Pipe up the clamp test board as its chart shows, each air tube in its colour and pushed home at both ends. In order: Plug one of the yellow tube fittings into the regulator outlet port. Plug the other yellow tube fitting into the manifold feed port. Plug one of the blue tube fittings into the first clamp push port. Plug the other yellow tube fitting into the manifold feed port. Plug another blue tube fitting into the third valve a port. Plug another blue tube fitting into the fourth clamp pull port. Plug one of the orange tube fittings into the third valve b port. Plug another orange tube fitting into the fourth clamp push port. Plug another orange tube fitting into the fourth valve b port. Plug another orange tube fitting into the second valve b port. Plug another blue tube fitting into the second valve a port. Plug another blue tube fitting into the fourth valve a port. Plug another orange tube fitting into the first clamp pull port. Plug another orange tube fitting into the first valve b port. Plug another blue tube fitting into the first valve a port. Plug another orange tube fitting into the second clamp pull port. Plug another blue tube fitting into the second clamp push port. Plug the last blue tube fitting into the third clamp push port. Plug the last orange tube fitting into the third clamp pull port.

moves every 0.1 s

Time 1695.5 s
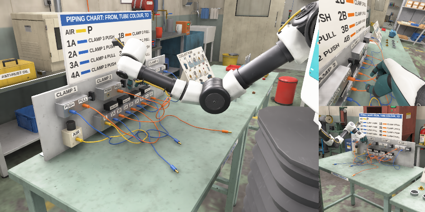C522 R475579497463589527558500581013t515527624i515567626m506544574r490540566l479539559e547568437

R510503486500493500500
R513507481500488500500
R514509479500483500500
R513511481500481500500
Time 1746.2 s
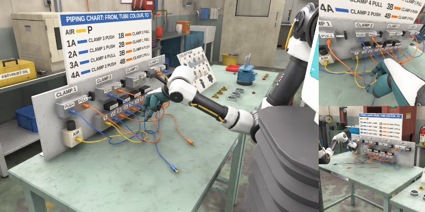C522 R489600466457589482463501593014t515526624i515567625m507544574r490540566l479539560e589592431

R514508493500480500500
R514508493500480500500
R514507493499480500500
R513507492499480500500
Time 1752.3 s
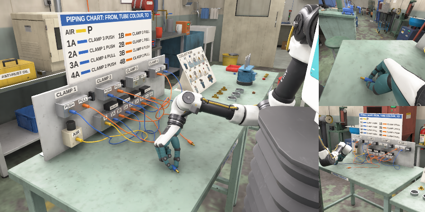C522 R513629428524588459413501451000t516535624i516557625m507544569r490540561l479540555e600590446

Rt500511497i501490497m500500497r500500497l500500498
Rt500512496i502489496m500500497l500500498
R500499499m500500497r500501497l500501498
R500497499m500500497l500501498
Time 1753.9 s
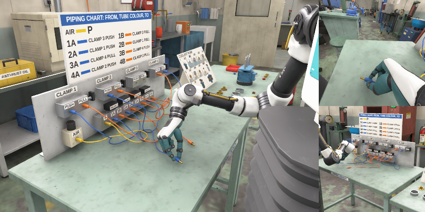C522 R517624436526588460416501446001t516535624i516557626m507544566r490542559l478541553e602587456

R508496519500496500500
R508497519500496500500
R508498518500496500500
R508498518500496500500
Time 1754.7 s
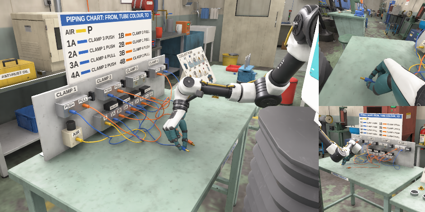C522 R524624453530588463422500437000t516535624i516557626m507544566r490542559l478541553e604577471

R508499519500496500500
R508498519500496500500
R509498518500496500500
R509498518500496500500
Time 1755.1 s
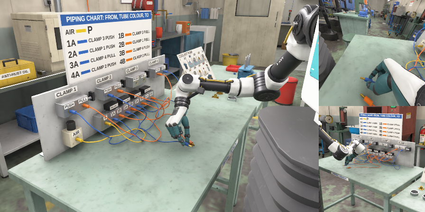C522 R527624461532588465426500433000t516535624i516557626m507544566r490542559l478541553e604573476

R509498518501496499500
R507499517500496499500
R506499515500497500500
R506500513500497500500
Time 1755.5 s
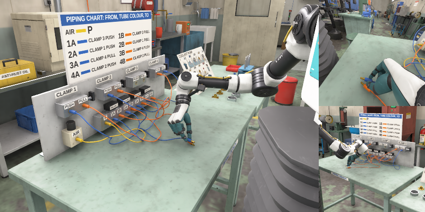C522 R530624468534588467430500429000t516535624i516557626m507544566r490542559l478541553e604569480

R505500511
R504500507500498500500
R502499503
hold
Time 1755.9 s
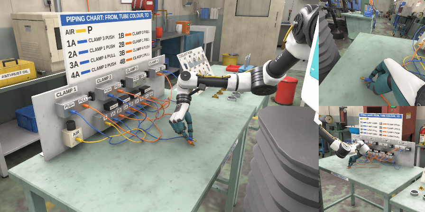C522 R532625471535588467431500427000t516535624i516557626m507544566r490542559l478541553e603568481

R500498499
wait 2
R502499498
R503500496
hold
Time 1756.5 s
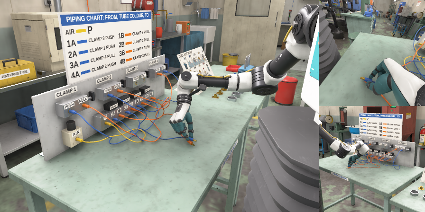C522 R532625470535588467431500427000t516535624i516557626m507544566r490542559l478541553e604568481

R501501498t501504499i501494498m500500501r500500501l501500501
hold
hold
R500499498
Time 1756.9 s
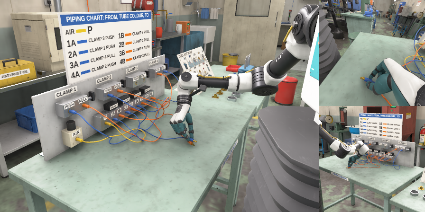C522 R532625470535588467431500427001t516535624i516557626m507544567r490542560l479541554e604568480

hold
hold
hold
hold
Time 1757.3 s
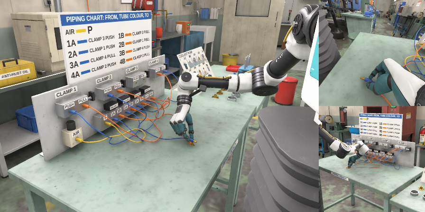C522 R532625470535588467431500427001t516535624i516557626m507544567r490542560l479541554e604569480

Rt500503499i500497499
Rt500501500i500499500
Rt500498500i500502500
Rt500498500i500502500
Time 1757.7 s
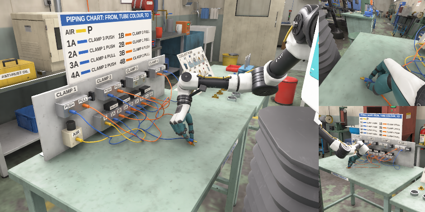C522 R532625470535588467431500427002t516534624i516558626m507544567r490542560l479541554e604569480

hold
hold
hold
R501499500
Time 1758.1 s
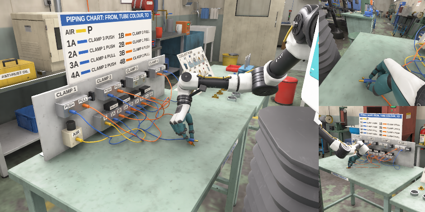C522 R532625470535588467431500427004t516533624i516559626m507544567r490542560l479541554e604569480

hold
R501500500
hold
R500500499
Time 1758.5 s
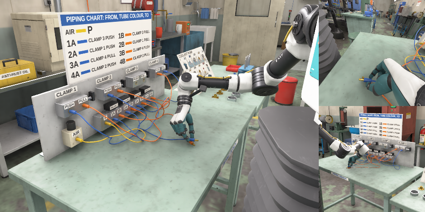C522 R533626470535588467431500427004t516533624i516559626m507544567r490542560l479541554e604569480

R500500499
R500501499
hold
hold
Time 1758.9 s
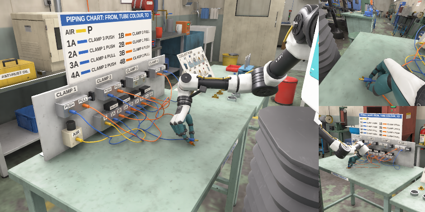C522 R532627470535588467431500427004t516532624i516559626m507544567r490542560l479541554e604569480

Ri499500500
hold
hold
R501498498500497500500
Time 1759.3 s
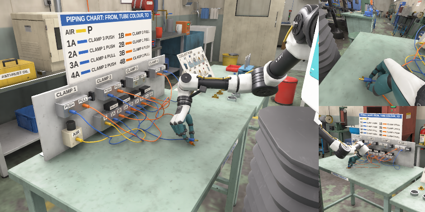C522 R533627470535588467432500427004t516532624i516560626m507544567r490542560l479541554e604569480

R501498498500493500500
R500499498500491500500
R500499498500492500500
R500498498500495500500
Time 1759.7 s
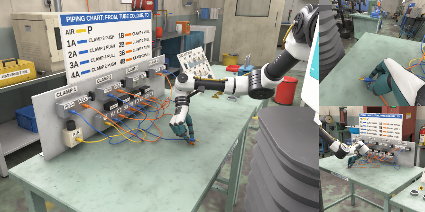C522 R533627470538588471440500420004t516532624i516559626m507544567r490542560l479541554e600571478

Ri500499500
hold
hold
hold
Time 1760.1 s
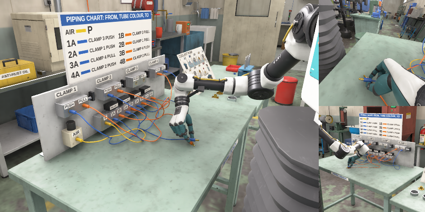C522 R533626470539588472441500420004t516532624i516559626m507544567r490542560l479541554e599571477

Rt499502500i501496499m500500506r500499506l500499505
Rt499504500i501493499m499500508
Rt499500500i500498500r500499505
Rt500505499i500496499m500500502
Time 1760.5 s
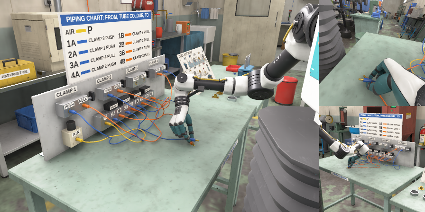C522 R533626470539588472441500420004t515532625i516557626m506544574r490540566l479540559e599571477

Rt500510497i501492497m500500497r500500498l500500498
Rt501513496i502489496r500500497
Rm500500497l501500497
Rt501512496i502488496m500500497r500500497l501501498
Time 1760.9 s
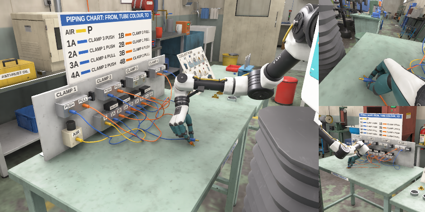C522 R533626470539588472441500420001t516534624i516556626m506544571r490540563l479540557e599571477

Rm500500497r500500497l501501498
Rm500500497l500500498
Rm500500497r500500497l500500498
hold
Rm500500497r500501497l500500498
hold
